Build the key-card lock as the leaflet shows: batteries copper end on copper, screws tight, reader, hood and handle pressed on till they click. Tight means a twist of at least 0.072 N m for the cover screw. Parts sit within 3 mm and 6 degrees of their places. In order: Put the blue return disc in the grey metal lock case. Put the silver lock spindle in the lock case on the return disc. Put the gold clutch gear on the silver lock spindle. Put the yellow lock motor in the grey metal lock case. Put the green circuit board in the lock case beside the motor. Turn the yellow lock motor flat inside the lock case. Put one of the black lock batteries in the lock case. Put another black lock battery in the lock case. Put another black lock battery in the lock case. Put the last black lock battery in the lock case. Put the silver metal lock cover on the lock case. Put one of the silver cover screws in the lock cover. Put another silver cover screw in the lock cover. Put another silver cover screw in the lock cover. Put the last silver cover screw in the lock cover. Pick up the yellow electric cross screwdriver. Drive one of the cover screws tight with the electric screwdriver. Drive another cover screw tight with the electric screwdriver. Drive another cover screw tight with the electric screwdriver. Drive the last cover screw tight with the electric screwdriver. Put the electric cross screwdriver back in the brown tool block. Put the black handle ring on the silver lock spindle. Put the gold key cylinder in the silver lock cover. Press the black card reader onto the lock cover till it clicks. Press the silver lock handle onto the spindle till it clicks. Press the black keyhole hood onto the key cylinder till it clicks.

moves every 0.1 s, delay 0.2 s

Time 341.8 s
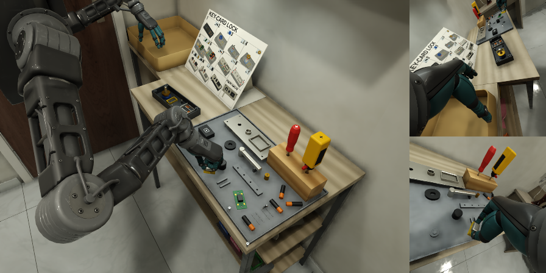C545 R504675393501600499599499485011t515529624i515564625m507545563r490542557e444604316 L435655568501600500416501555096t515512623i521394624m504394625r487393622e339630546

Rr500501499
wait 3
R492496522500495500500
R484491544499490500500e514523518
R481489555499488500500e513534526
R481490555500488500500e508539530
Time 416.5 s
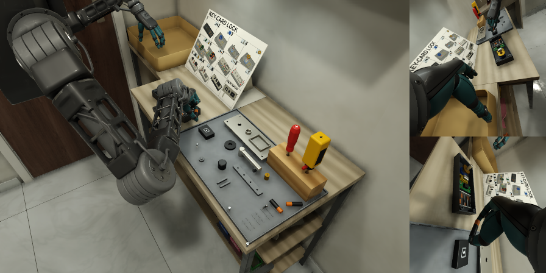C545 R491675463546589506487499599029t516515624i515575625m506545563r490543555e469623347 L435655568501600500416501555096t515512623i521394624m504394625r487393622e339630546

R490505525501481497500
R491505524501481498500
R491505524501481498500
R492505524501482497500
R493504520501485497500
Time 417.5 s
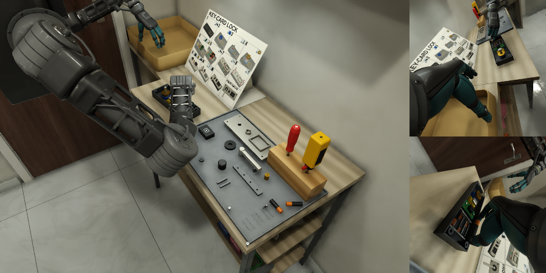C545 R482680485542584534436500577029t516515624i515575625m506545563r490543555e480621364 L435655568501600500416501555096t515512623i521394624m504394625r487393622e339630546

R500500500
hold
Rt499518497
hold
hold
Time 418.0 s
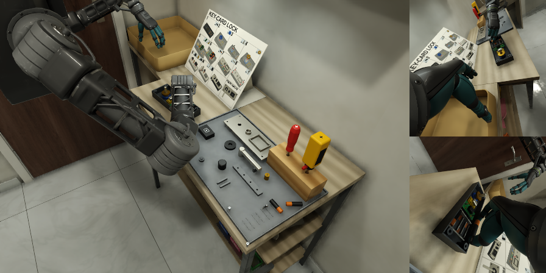C545 R482680486542584535435500576029t515515624i515575625m506545563r490543555e480621364 L435655568501600500416501555096t515512623i521394624m504394625r487393622e339630546

R500506501
R501511501
R501514502500499499500
R501513501
R500508501
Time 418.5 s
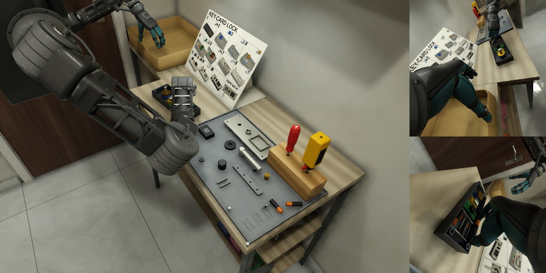C545 R483683486542584535435500576029t514515624i515575625m506545563r490543555e479622365 L435655568501600500416501555096t515512623i521394624m504394625r487393622e339630546

R500503500
R501502500
Rt502518497
hold
Rt502513498i502486498
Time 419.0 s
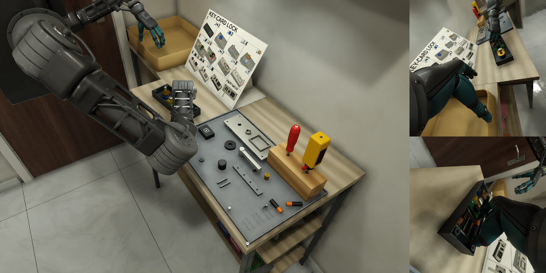C545 R483686486542584535435501576029t514516624i514575625m506545563r490543555e479623366 L435655568501600500416501555096t515512623i521394624m504394625r487393622e339630546

R500500500t500504500i500495500
R499500501t500499500i500501500
Rt499497500i500503500
R499498501
R500485500i500501500
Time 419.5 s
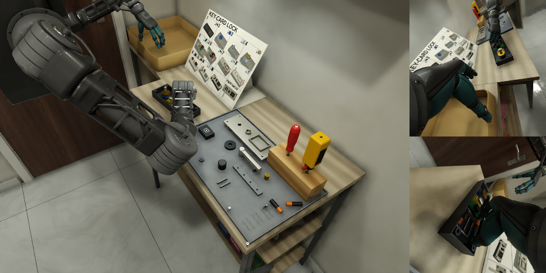C545 R483686487542584535435501576031t514515624i514577625m506545563r490543555e479623366 L435655568501600500416501555096t515512623i521394624m504394625r487393622e339630546

R500472500t500498500
R501475500t501500500m500499504r500498504
R500485500i500501500m500500506r500497506
R499494500t501501500m500500506r500497507
R500498500m500500506r500499506
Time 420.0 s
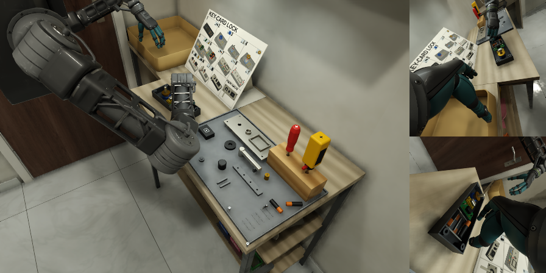C545 R483677487542584535435501576033t514513624i514579625m506544565r490542558e481620365 L435655568501600500416501555096t515512623i521394624m504394625r487393622e339630546

Rm500499505r500500504
hold
Rm500500502r500500501
Rr500500501
hold
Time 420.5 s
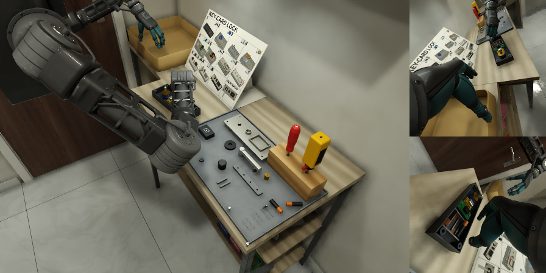C545 R483676487542584535435501576033t515513624i514579625m506543574r490540566e481620365 L435655568501600500416501555096t515512623i521394624m504394625r487393622e339630546

hold
R501501502495500505500t500505500i500495500
R501503504490500511500
R503503505488500514500t500505500i500495500
R502503504488500514500t500504500i500494500
R502504504488500513500t500504500
R502504505488500513500t500504500i500494500
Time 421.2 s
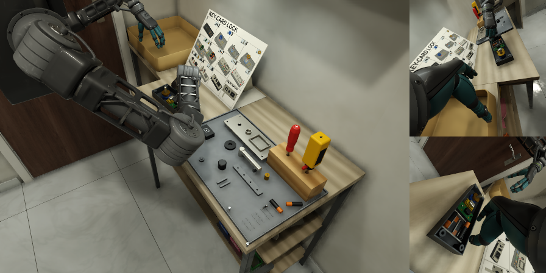C545 R483678488526594521435501576024t515519624i515573626m506543574r490540566e484618373 L435655568501600500416501555096t515512623i521394624m504394625r487393622e339630546

R503504505488500513500t500504500i500494500
R502504504489500513500t500504500i500494500
R501506503491500510500t500504500i500494500
R501506502494500507500t500504500i501494500
R501507501t500504500i501494500
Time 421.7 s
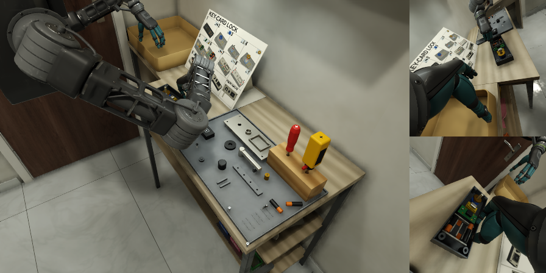C545 R482680489504600502434501575014t515525624i515565626m506543574r490540566e485618385 L435655568501600500416501555096t515512623i521394624m504394625r487393622e339630546

R501508500t500505500i501494500
R501506499t500505500i500494500
R501503498t500505500i500495500
R501503497t500505500i501496500
R501500498t500505500i501496500
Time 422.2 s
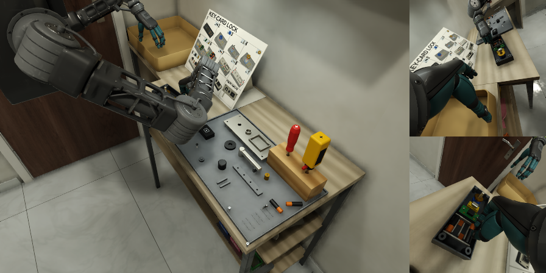C545 R483683490501600500434500575003t515531624i516555626m506544574r490540566e485619387 L435655568501600500416501555096t515512623i521394624m504394625r487393622e339630546

R501491499t500505500
R501483500t500505500
R501479500t500505500
R500479500t500506500
R499483500t500505498i500494498m500500499
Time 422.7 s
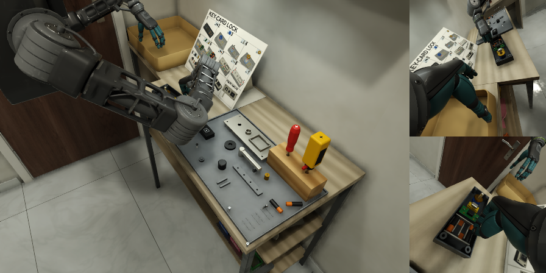C545 R483678489501600500434501575000t515539625i517552626m506544574r490540566e486617386 L435655568501600500416501555096t515512623i521394624m504394625r487393622e339630546

R500489500t501510496i502489496m500500497r500500497
R501494500t502514494i503484494
Rm500500497r500500497
Rt501514495i500485494m500500497r500500497
Rt500508498i496494498m500500497r500500497
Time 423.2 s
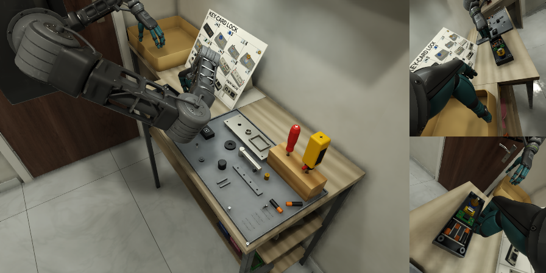C545 R483672489501600500434501575000t516541624i522549625m506544571r490540563e487616385 L435655568501600500416501555096t515512623i521394624m504394625r487393622e339630546

Rt500505499i495498499m500500497r500501498
Rt501504499i496499499m500500499r500501500
Rt501503499i498501500m500500503r500500503
Rt501504499i499499500m500500504
Rt501504499i500501500m500500504r500499503
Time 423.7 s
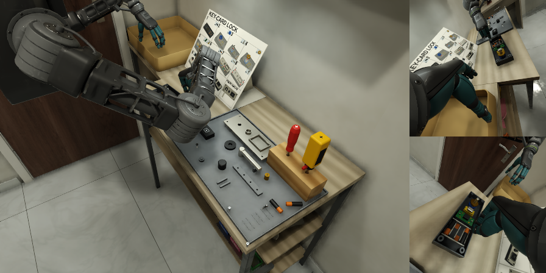C545 R483672489501600500434501575000t514539625i517550625m506544569r490541561e487616385 L435655568501600500416501555096t515512623i521394624m504394625r487393622e339630546

Rt502514496i502489496r500500501
R501499497t503517494i503485494m500500498r500500499
R511497480500501499500t502504498i501496498m500500499r500500499e503493480
R522495461501502499500t501483501i498518502m500500501r500500501e504489461
R529494450502502498500t501472501i496532501m500500503r500500503e501487452
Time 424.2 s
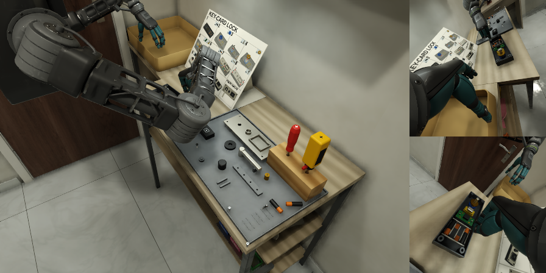C545 R484672488501600500434500575000t514542624i520551626m506544571r490541563e488615382 L435655568501600500416501555096t515512623i521394624m504394625r487393622e339630546

R529494449502502498500t500470500i497531499m500500503
R528494450502502498500
R528496450502502498500i499506499
R529496450501502498500
R528497451501502498500
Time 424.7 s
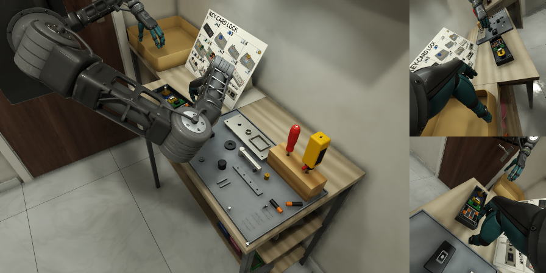C545 R498669462505600504437500578038t515511624i515584625m506543574r490540566e486607358 L435655568501600500416501555096t515512623i521394624m504394625r487393622e339630546

R528499451502502498500
R529500450502502498500
R529500450501502498500e491480473
R528501450501502498500
R529503450502502498500
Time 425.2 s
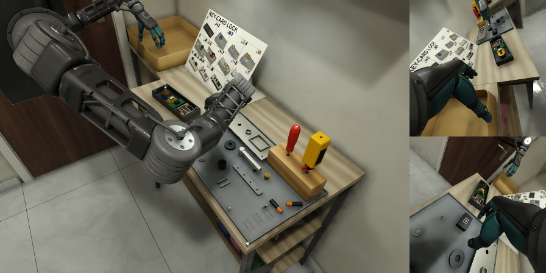C545 R514668436510599507440500580040t515509624i515585626m506543574r490540566e481598340 L435655568501600500416501555096t515512623i521394624m504394625r487393622e339630546

R528504450502502498500
R528505450501502498500
R529506450501502498500
R529507451501502497500
R528508451501502497500
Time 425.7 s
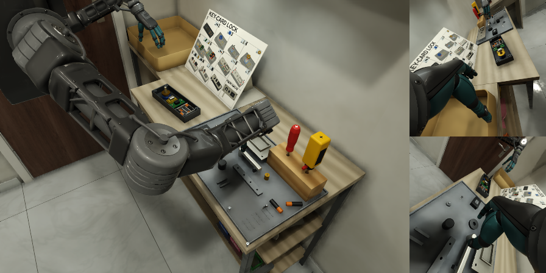C545 R529669410514599509443500582040t515509624i515585626m506543574r490540566e476592331 L435655568501600500416501555096t515512623i521394624m504394625r487393622e339630546

R528509451501502498500
R528510450502502498500
R528510451502502497500e503504504
R527510453501502497500e506506508
R523509461
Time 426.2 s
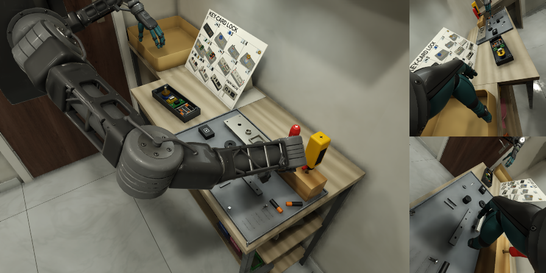C545 R545674381519597513446499584040t515509624i515585626m506543574r490540566e475593331 L435655568501600500416501555096t515512623i521394624m504394625r487393622e339630546

R518508470500501498500
R511505482
R506502489
hold
R502500499
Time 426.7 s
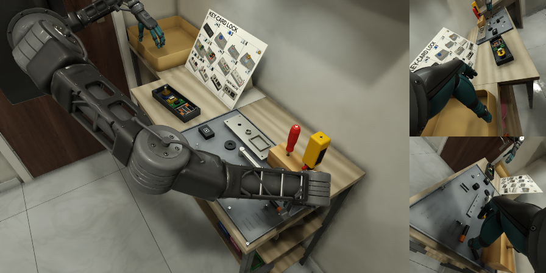C545 R553677367521597514448500585040t515509624i515585626m506543574r490540566e478597336 L435655568501600500416501555096t515512623i521394624m504394625r487393622e339630546

hold
hold
hold
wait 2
R500512500501501499500
R500523500501502499500
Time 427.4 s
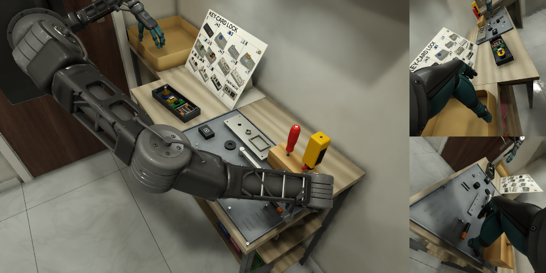C545 R554677366522597513448500585040t515509624i515585626m506543574r490540566e478597336 L435655568501600500416501555096t515512623i521394624m504394625r487393622e339630546

R500526501
R501520500
R501512499
R501507499
hold
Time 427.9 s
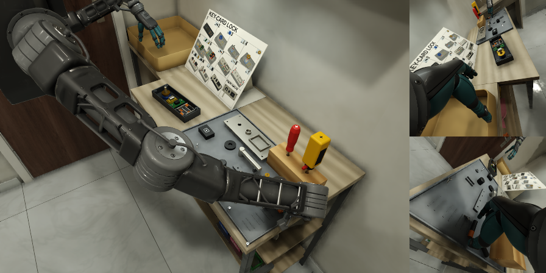C545 R554687366523596514449499586040t515509624i515585626m506543574r490540566e479603341 L435655568501600500416501555096t515512623i521394624m504394625r487393622e339630546

hold
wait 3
R501500501
hold
Ri500500499
hold
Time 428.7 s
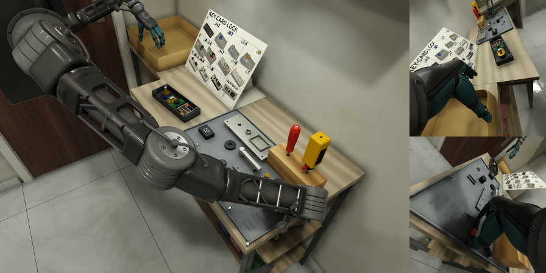C545 R554688366523596514449500586039t515509624i515585626m506543574r490540566e480603342 L435655568501600500416501555096t515512623i521394624m504394625r487393622e339630546

hold
Ri500501500
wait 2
Rt500505500i500494500
hold
Ri500494500
Rt500504500i500495500
Ri500496500
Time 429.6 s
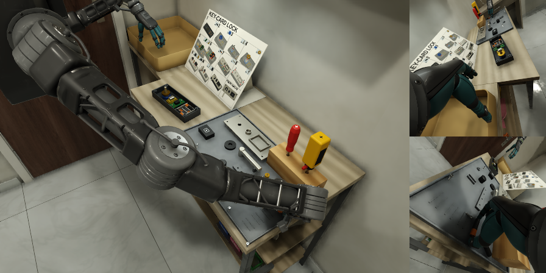C545 R554688366523596514449500586033t515513624i515580625m506543574r490540566e480603342 L435655568501600500416501555096t515512623i521394624m504394625r487393622e339630546

Rt500504500i500495500
Ri500497500
Rt501510499i501491499m500500497r500500498
Rt502517498i502484498r500500497
Ri502484497m500500497r500500497
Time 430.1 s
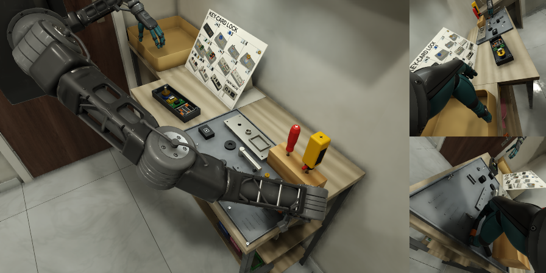C545 R554688366523596514449500586030t515515624i515576625m506544574r490540565e480603342 L435655568501600500416501555096t515512623i521394624m504394625r487393622e339630546

Rt501518497i501482497m500500497r500500497
Rt501518497m500500497r500500497
Rm500500497r500500497
Rm500500497r500501497
R500499500
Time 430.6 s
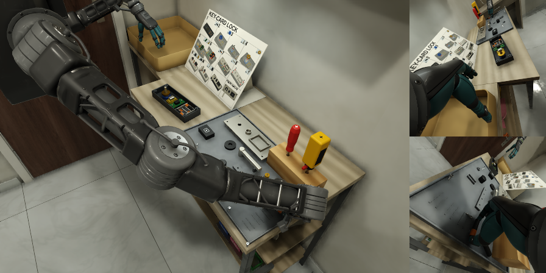C545 R554688366523596514449500586028t515516624i514575625m506544568r490541560e480603342 L435655568501600500416501555096t515512623i521394624m504394625r487393622e339630546

R499495500m500500497r500501497
R499489500
R500481499
R500475499m500501498r500501499
R500478500
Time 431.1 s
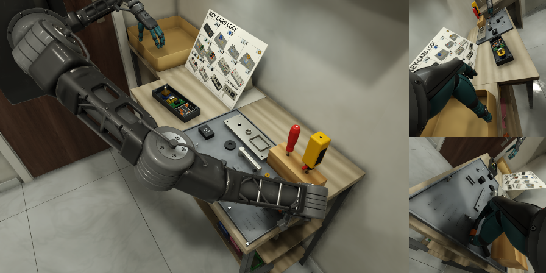C545 R554685366523596514449500586028t515516624i514575625m506544565r490542557e479601339 L435655568501600500416501555096t515512623i521394624m504394625r487393622e339630546

R500486500
hold
R500498500
hold
Rt500518497i503482496
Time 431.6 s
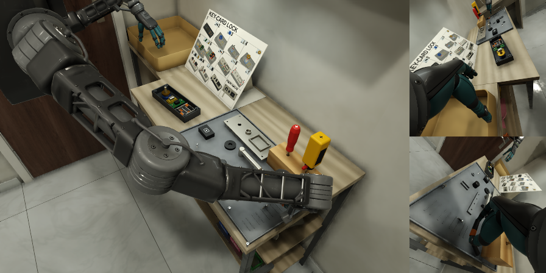C545 R554677366523596513449500586029t515516624i514575625m506545563r490543556e478597336 L435655568501600500416501555096t515512623i521394624m504394625r487393622e339630546

hold
hold
hold
R488497519500499500500e494488489
R475493539
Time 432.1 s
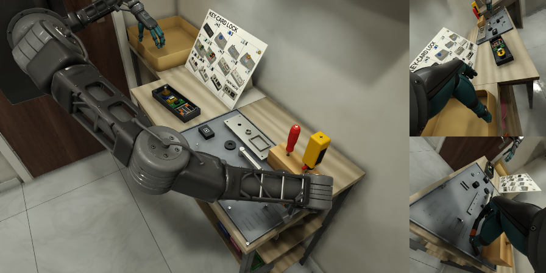C545 R554677366523596514449500586029t514516624i515575625m506545563r490543556e478597335 L435655568501600500416501555096t515512623i521394624m504394625r487393622e339630546

R468492548500498500500
R468492548
R470492548501498500500
R470493548501497500500
R470494548501497500500
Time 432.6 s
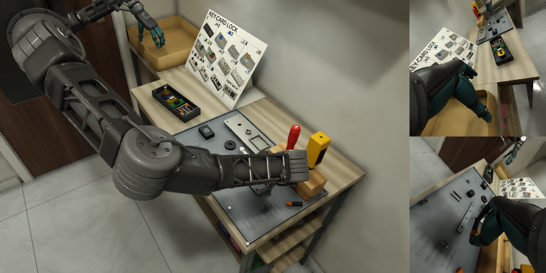C545 R541674387523596513447501585029t514516624i515575625m506545563r490543556e473589328 L435655568501600500416501555096t515512623i521394624m504394625r487393622e339630546

R469495548500498500500
R470496548500498500500
R470497548501498500500
R470498548501497500500
R470499548e509511513
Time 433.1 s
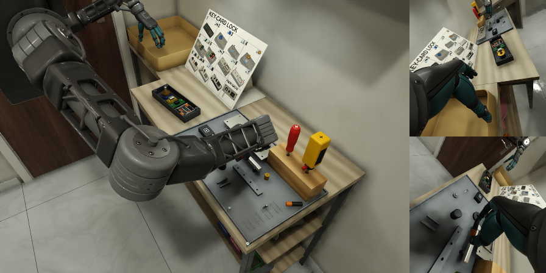C545 R526671412523596514444501583029t514516624i515575625m506545563r490543556e474591329 L435655568501600500416501555096t515512623i521394624m504394625r487393622e339630546

R470500548500498500500
R471500548500497500500
R470502548
R470504548500498500500
R470505547500498500500
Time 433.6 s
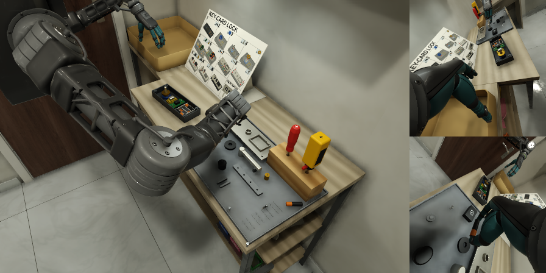C545 R508671440522596515440501580029t514516624i515575625m506545563r490543556e479599338 L435655568501600500416501555096t515512623i521394624m504394625r487393622e339630546

R470505547501497500500
R470506547
R470507547500498500500e508519536
R471508547500498500500
R472508546500498500500
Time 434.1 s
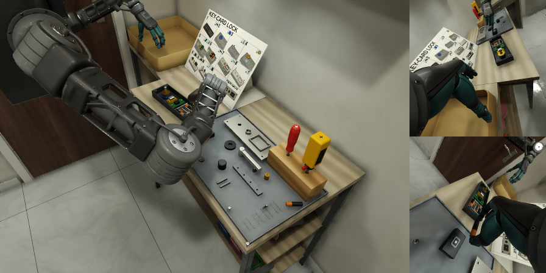C545 R494674462521596516437501578029t514516624i515575625m506545563r490543556e483611355 L435655568501600500416501555096t515512623i521394624m504394625r487393622e339630546

R475507539500498500500
R481506530
R488504519501499499500t502518497
R494502510
R497501504500499500500
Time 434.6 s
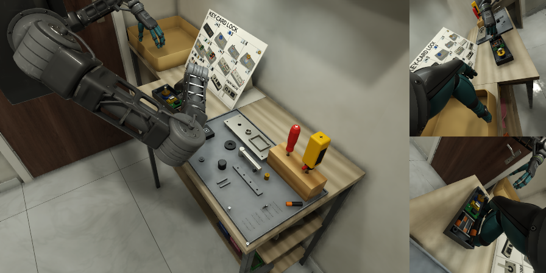C545 R482678483521596516435501576029t514516624i515575625m506545563r490543556e483619371 L435655568501600500416501555096t515512623i521394624m504394625r487393622e339630546

hold
R500500501500500500500
hold
hold
hold
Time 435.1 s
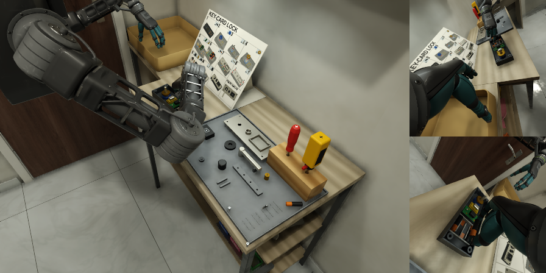C545 R481679485521596517434501575029t514516624i515575625m506545563r490543556e483619372 L435655568501600500416501555096t515512623i521394624m504394625r487393622e339630546

hold
R500506500500501500500
R501512500500502500500
R501516500499502501500
R501515500500502501500
R500510501500501500500
R500506500
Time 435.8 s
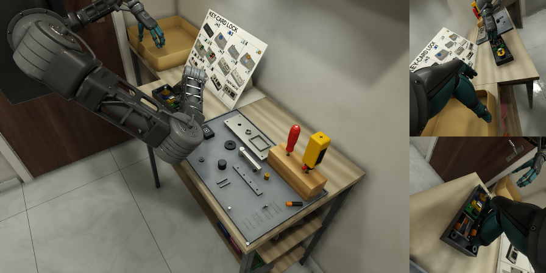C545 R481684485520597516437501577029t514516624i515575625m506545563r490543556e482621373 L435655568501600500416501555096t515512623i521394624m504394625r487393622e339630546

R500503501
R500502500
hold
Rt501514498i501487498
Rt500505500i500496500
Rt500499500i500501500
